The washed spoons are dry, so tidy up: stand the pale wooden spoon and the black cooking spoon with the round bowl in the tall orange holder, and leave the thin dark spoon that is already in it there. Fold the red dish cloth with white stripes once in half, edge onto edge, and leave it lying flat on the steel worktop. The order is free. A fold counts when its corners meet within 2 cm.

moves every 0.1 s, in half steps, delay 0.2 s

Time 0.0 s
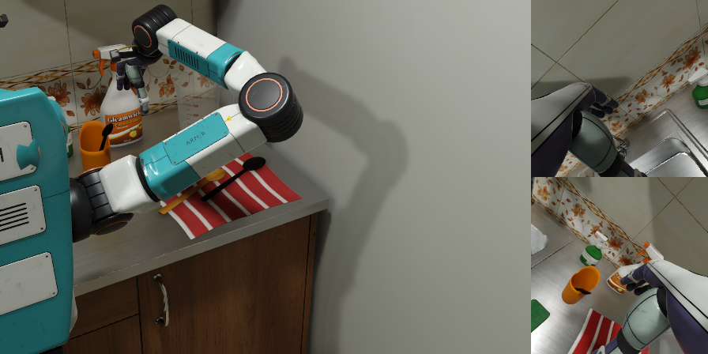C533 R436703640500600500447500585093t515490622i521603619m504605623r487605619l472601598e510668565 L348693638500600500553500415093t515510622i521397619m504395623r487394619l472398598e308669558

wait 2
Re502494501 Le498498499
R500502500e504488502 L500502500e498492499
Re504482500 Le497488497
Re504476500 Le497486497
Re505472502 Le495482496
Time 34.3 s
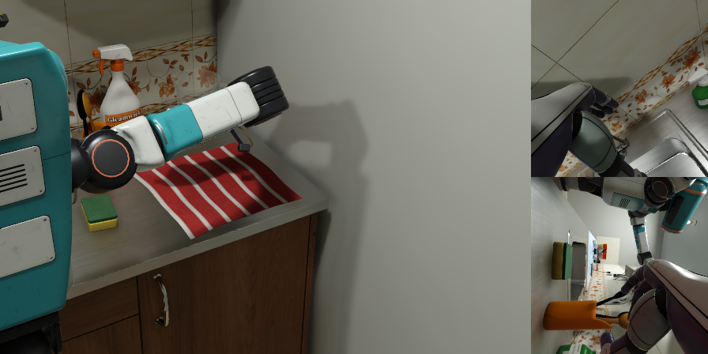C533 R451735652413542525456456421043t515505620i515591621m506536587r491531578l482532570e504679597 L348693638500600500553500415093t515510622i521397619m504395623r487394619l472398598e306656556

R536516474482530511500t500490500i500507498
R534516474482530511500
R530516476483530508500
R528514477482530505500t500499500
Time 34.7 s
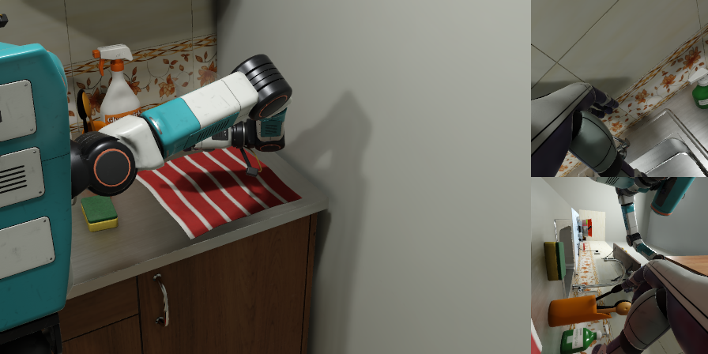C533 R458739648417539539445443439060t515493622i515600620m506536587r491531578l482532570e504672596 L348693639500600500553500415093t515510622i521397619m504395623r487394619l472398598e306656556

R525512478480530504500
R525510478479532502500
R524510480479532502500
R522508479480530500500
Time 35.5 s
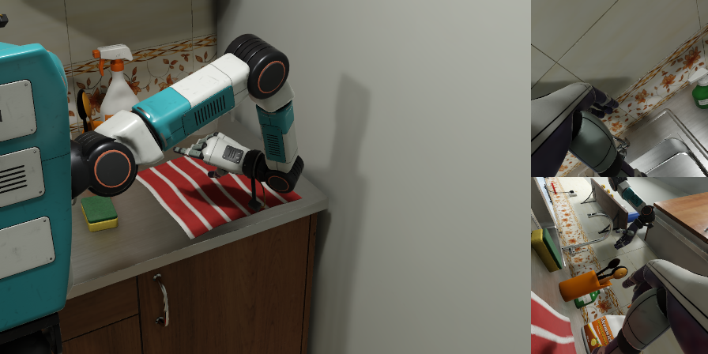C533 R470744640440553560428431489061t515492622i515601619m506536587r491531578l482532570e502660595 L348693638500600500553500415093t515510622i521397619m504395623r487394619l472398598e306656556

R523508482476528494500
R525510483477528492500
R528510482480530491500
R531510481480530491500
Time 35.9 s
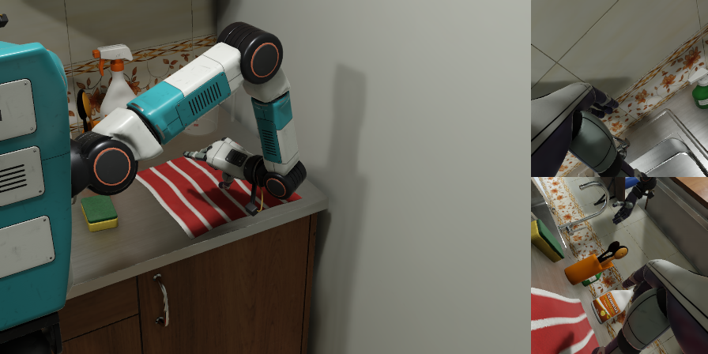C533 R476747636456567561426436517061t515492622i515601619m506536587r491531578l482532570e498654596 L348693639500600500553500415093t515510622i521397619m504395623r487394619l472398598e306656556

R531510481478528490500
R531510481478528490500
R533512480480530491500
R538514478482532492500
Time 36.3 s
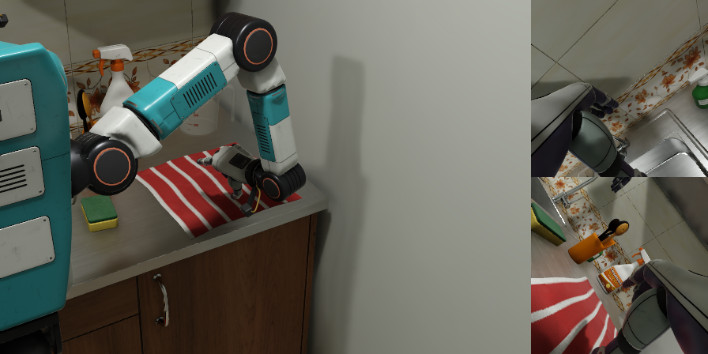C533 R484750632475579557428446543061t515492622i515601619m506536587r491531578l482532570e495649596 L348693639500600500553500415093t515510622i521397619m504395623r487394619l472398598e306656556

R541514477485532495500
R542514475486534496500e494496504
R544516476485534493500
R544514476485534493500
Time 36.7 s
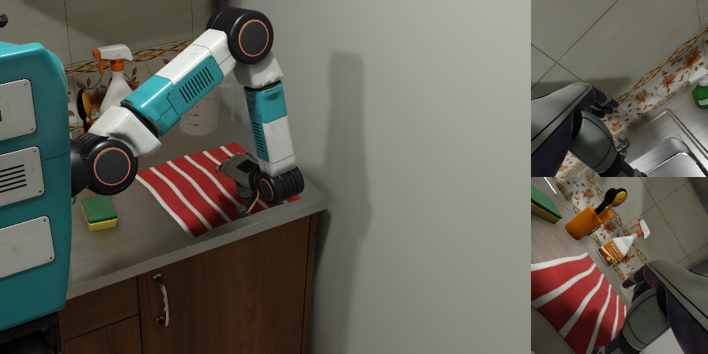C533 R495754626494587549442457569061t515492622i515601619m506536587r491531578l482532570e494647596 L348693638500600500553500415093t515510622i521397619m504395623r487394619l472398598e306656556

R530508483491524496500
R512504492
hold
hold
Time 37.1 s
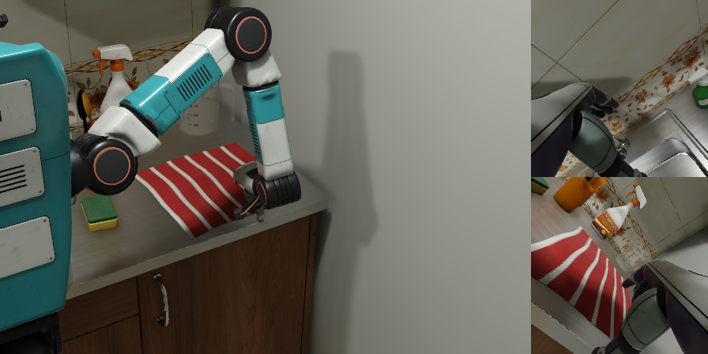C533 R500756623503589545451462579061t515492622i515601619m506536587r491531578l482532570e494646596 L348693638500600500553500415093t515510622i521397619m504395623r487394619l472398598e306656556

hold
Ri500501500
hold
Rt500498500i500502499
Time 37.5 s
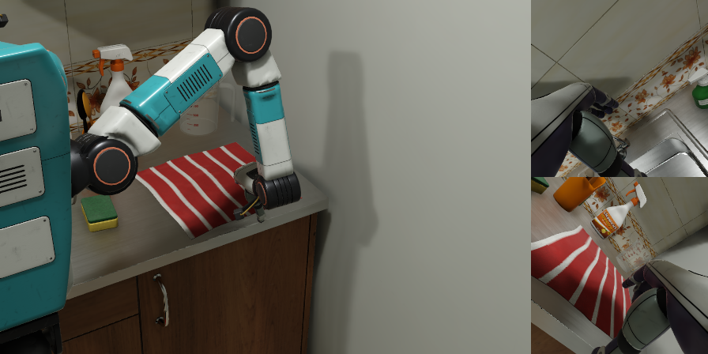C533 R500756623503589545451462578061t515492622i515601619m506536587r491531578l482532570e494646596 L348693638500600500553500415093t515510622i521397619m504395623r487394619l472398598e306656556

hold
hold
Rt500499500
hold
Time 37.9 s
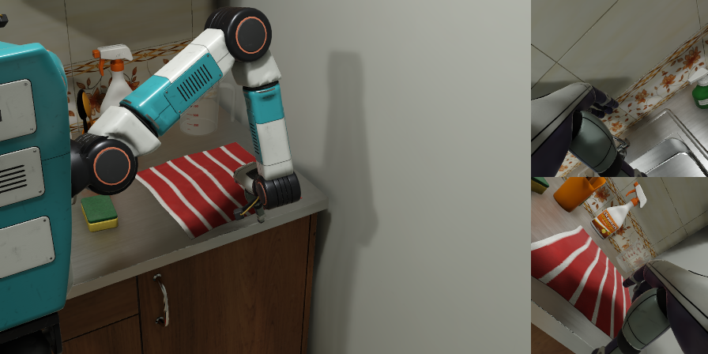C533 R500756623503589545451462578063t515491622i515603619m506536587r491531578l482532570e494646596 L348693638500600500553500415093t515510622i521397619m504395623r487394619l472398598e306656556

hold
R500512500t500502500i500499500
R500524500t500505500i500496501
R500528500t500508500i500494502
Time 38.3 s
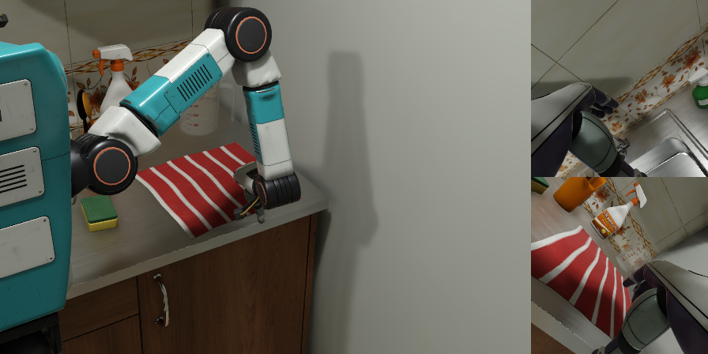C533 R500757623503589545451462578063t515491622i515603619m506536587r491531578l482532570e494647596 L348693638500600500553500415093t515510622i521397619m504395623r487394619l472398598e306656556

R500528500t500510500i500492502
R499526497t500511500
R501524498t500505500i500493502
R500522500t500504500i500495501
